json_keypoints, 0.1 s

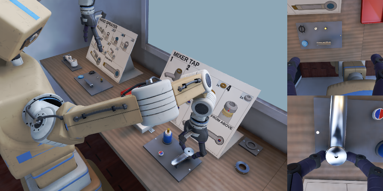R 415 -479 43, -6 0 -100, 0 100 0, 31, tips 0 -22 146, 0 26 146. L 382 147 271, 0 0 -100, 0 -100 0, 126, tips 0 75 146, 0 -74 147. Base. Camera -17 -727 677, 50 61 -62, 77 -64 0
{"right": {"points": [422.1, -479.1, 163.1, 415.0, -504.4, 43.2, 414.9, -453.1, 43.4], "thumb": [0.0, -22.4, 145.5], "index": [0.0, 25.5, 145.9]}, "left": {"points": [382.3, 146.9, 390.8, 382.0, 74.0, 270.7, 382.0, 220.1, 270.9], "thumb": [0.0, 74.6, 146.0], "index": [0.0, -74.1, 146.5]}, "base": [0.0, 0.0, 0.000]}

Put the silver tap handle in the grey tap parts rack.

{"right": {"points": [422.7, -479.4, 160.4, 415.6, -497.4, 40.5, 415.5, -460.8, 40.6], "thumb": [0.0, 2.6, 134.5], "index": [0.0, -12.5, 127.9]}, "left": {"points": [382.2, 146.9, 390.8, 381.9, 73.9, 270.8, 381.9, 220.0, 270.8]}, "base": [0.2, 0.2, 0.000]}
